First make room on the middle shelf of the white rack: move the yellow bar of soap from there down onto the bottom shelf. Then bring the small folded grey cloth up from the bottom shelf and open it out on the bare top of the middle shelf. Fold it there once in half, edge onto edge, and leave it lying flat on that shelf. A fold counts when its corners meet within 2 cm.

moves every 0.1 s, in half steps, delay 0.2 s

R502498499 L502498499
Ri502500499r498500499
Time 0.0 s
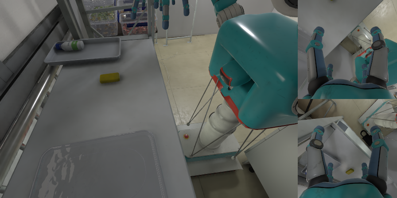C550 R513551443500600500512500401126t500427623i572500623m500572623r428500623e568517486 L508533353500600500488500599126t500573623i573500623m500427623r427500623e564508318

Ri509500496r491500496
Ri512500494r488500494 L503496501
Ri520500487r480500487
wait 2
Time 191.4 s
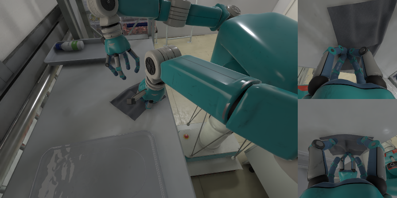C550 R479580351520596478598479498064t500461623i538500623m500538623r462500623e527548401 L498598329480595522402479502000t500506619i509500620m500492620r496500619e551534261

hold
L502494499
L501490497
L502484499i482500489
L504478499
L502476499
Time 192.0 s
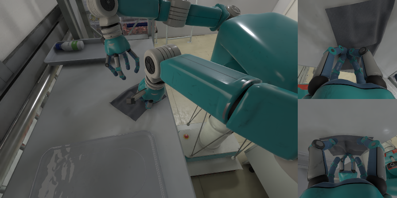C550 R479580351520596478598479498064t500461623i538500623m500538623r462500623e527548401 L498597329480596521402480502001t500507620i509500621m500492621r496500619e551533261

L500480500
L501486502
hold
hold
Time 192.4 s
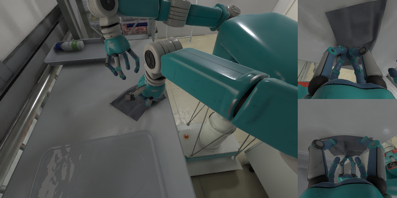C550 R479580351520596478598479498064t500461623i538500623m500538623r462500623e528548401 L498593329480596521402479502001t500507620i509500621m500492621r496500619e552532261

hold
R509508490 L504500499506500504500
R518518479497498499500 L504504499512500511500
R521522476497496497500 L504504499515500514500
R521522476497496497500 L504502499515500512500
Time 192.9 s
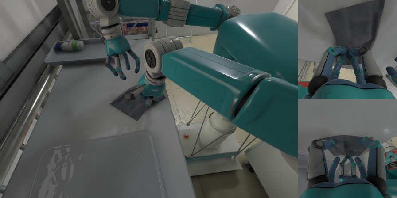C550 R480582350520596478598479498064t500461623i538500623m500538623r462500623e526550404 L498593329478595524403477501001t500507620i509500621m500492621r496500619e553533258

R518518479 L504502499511500509500
R514514485497498499500 L504500499507500508500
R509508490
L502498499
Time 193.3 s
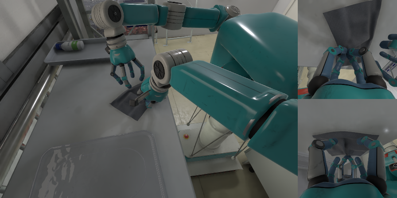C550 R484586345522595477597477501064t500461623i538500623m500538623r462500623e525553405 L498594329470590533405469498001t500507620i509500621m500492621r496500619e555534253

hold
hold
R505510496501500502500
R506524494
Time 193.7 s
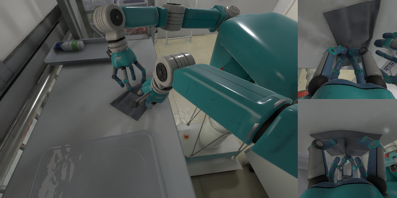C550 R485587344523594476597477501064t500461623i538500623m500538623r462500623e524553405 L498595329469589533405468498001t500507620i509500621m500492621r496500619e556534253

R504526494503500501500
R503520497
R504518499
R503516501
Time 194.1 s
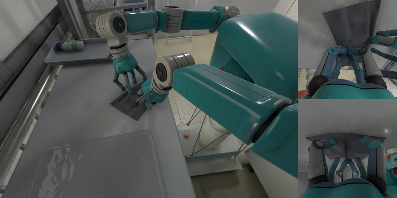C550 R485593343522595478598478501064t500461623i538500623m500538623r462500623e524557406 L498595329469589533405468498001t500507620i509500621m500492621r496500619e556534253

hold
hold
hold
R502498499
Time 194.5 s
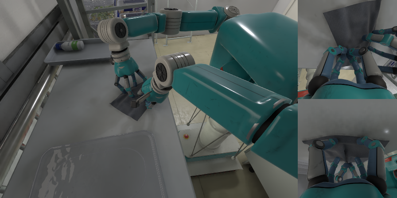C550 R485595343522595478598478501063t500461623i538500623m500538623r462500623e523558407 L498595329469589533405468498001t500507620i509500621m500492621r496500619e556534253

R504502499
R504504499
R504506499
hold
R502506499
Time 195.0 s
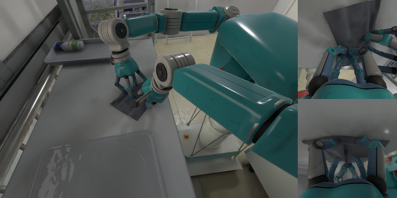C550 R486595343521595478598478501063t500462623i538500623m500538623r462500623e523558407 L498595329469589533405468498001t500507620i509500621m500492621r496500619e556534253

Ri502500501
Rt500499501
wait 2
Rt500503500i496500500m500495500r505500500
R501508502t500509498i487500497m500487497r514500497
Rt500515496i478500494m500478494r522500494
R501504502t500515496i478500493m500478493r522500493
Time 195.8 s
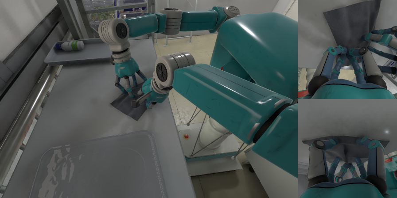C550 R486596342521595478598479501058t500464623i535500623m500536623r464500623e523559407 L498595329469589533405468498001t500507620i509500621m500492621r496500619e555534253

R501502502t500511497m500484495r515500495
R501502502t500505500i495500500m500495500r505500500
R501502502t500500501i501500502m500501502r499500502
R501502502t500495503i508500504m500508504r492500504
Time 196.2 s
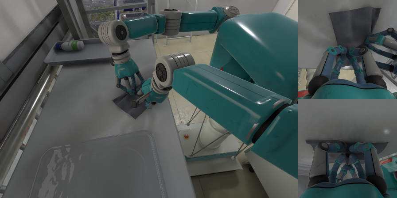C550 R485597343522595478598478501019t500481618i513500616m500513617r487500617e523559407 L498595329469589533405468498001t500507620i509500621m500492621r496500619e556534253

R501502502t500491504i512500505m500512505r488500505
R499504503t500490504i513500504m500512504r488500504
R499506503t500491505i509500504m500506503r493500503
R499510503t500491505i508500504r497500501
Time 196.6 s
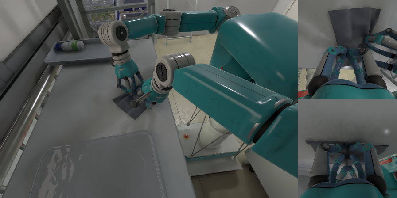C550 R485597343521595477598478501028t500480620i519500620m500522622r478500622e523559407 L498594329469589533405468498001t500507620i509500621m500492621r496500619e556534253

R497510503t500496503i501500502m500496499r504500499
R497510505t500504499i491500497m500486494r515500494
R496510506t500510496i483500493m500478490r523500490
Rt500510495i483500491m500480490r521500490
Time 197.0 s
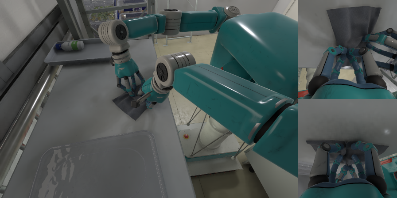C550 R485597344521595477598479501026t500482620i518500621m500521622r479500622e522559408 L498595329469589533405468498001t500507620i509500621m500492621r496500619e555534253

R501502502t500507498i487500494m500487494r513500494
R501500502i492500497m500493498r507500498
R501502502t500504499
R501506502t500506498i490500495m500492497r507500497
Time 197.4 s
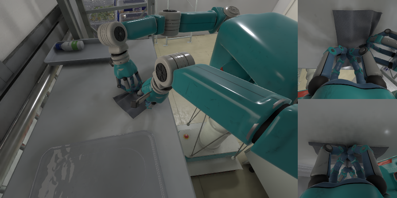C550 R484598344522595477598478501004t500490618i508500617m500507616r495500616e522560408 L498595329469589533405468498001t500507620i509500621m500492621r496500619e556534253

R499506503
R499506504m500491495r508500496
R499508504t500506498i489500495
R497508505i489500494
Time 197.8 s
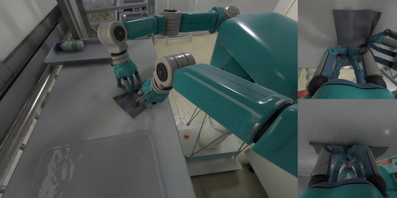C550 R484598344521595477598478501003t500490618i508500618m500507617r495500617e522560408 L498595329469589533405468498001t500507620i509500621m500492621r496500619e556534253

Rt500507498m500490495r509500495
R497508505t500507497i488500493
Rm500490494
Rt500508496i487500493m500489493r510500494
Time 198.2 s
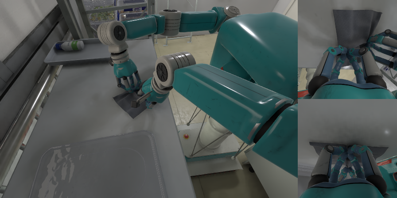C550 R484598345521595477598478501002t500491619i508500618m500506618r495500617e522560408 L498595329469589533405468498001t500507620i509500621m500492621r496500619e555534253

R499508503
hold
R499508503
R500498500500500500500 Lt500503503i503500502m500497502r495500503
Lt500499500i495500498m500505498r503500499
Rm500488493 Lt500492496i486500492m500515492r512500493
Lt500487492i480500488m500520487r518500488
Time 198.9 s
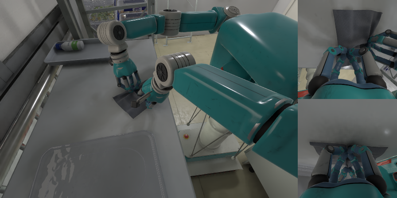C550 R483598345521595477598478501003t500490619i508500619m500507618r495500618e522560408 L498595329469589533405468498005t500509622i510500622m500490622r494500621e555534253

Ri486500492 Li481500488
Lm500519487
Rt500509496
Rr511500494
Rt500509495 Lt500502502i504500502m500497502r495500504
Rt500510495m500487492r511500493 Lt500499500i497500499m500504499r500500501
Ri485500491r511500493 Lt500493496i488500493m500513493r509500494
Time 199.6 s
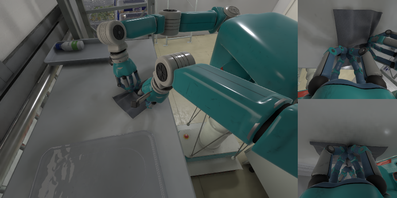C550 R483598345521595477598478501003t500490620i508500620m500507619r496500618e522560408 L498595329469589533405468498005t500509622i510500622m500490623r495500621e556534253

Lt500499500i500500501m500501500r499500501
Rm500486492 Lt500495497i493500496m500509495r507500496
Ri485500490r512500493 L502494499r506500496
L502482499t500504499i502500498m500499497r496500499
Rt500511494m500486491r512500492 L501470502t500517501i516500501m500485500r480500502
Ri484500490 L499468503t500522501i522500502m500478501r474500503
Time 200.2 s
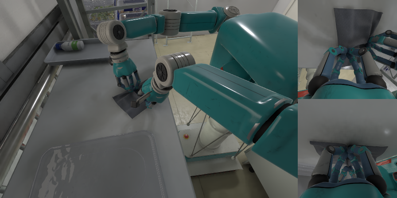C550 R483598345521595477598478501003t500491620i508500620m500507619r496500618e522560408 L498594329469589533405468498004t500509622i509500622m500491622r496500621e556534253

R502500499 L499470503t500517501i519500502r478500502
R502494499 L497470505
R502488499r512500492 L497474505
R502484499m500485491
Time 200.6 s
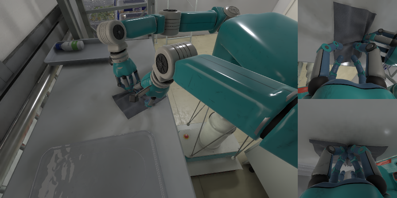C550 R483597345522595477598478501003t500491621i508500620m500507619r496500618e522560408 L497587329469589533405468498046t500530623i530500623m500470623r471500623e556532254

R503482501
R503482501
R501482502
R502482499
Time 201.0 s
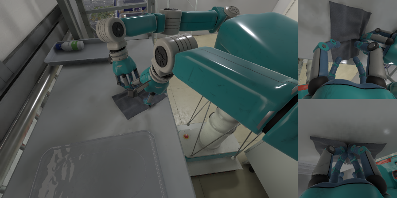C550 R483595345522595477598478501003t500491621i508500620m500507620r496500618e523558407 L497585330469589534405468498049t500531623i531500623m500469623r469500623e556531254

R502484499
R502490499
hold
hold
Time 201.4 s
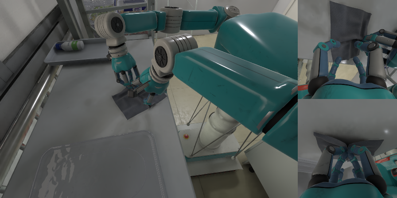C550 R483592345521595477598478501003t500491621i508500620m500507620r496500619e523556406 L497585330469589533405468498049t500531623i531500623m500469623r469500623e556531254

hold
hold
R504502499 L497512499497500499500
R504506499 L492528496494500496500
R504506499 L493530498
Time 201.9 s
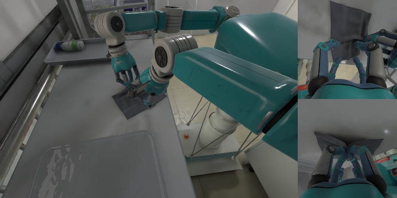C550 R484592345522595477598478501003t500491621i508500620m500507620r496500619e523557406 L497587330470589533405468498049t500531623i531500623m500469623r469500623e556532254

R504504499 L498524501
R504502499 L502522499500500500500
L502518499
L501510502
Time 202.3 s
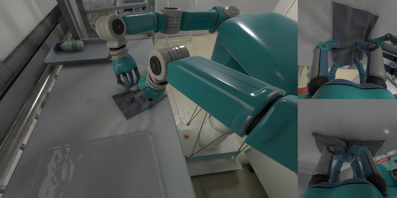C550 R484594344522595477598478501003t500491621i508500620m500507620r496500619e523558407 L496593329471591531405470499049t500531623i531500623m500469623r469500623e554534255

L503502501
hold
hold
hold
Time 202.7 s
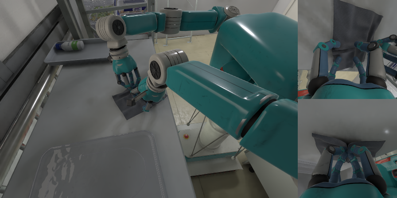C550 R484594344522595477598478501003t500491621i508500620m500507620r496500619e523558407 L496595329471591531405470499049t500531623i531500623m500469623r469500623e553535255

L500500500
L501502502
L499504503
L499504503
L501504502
hold
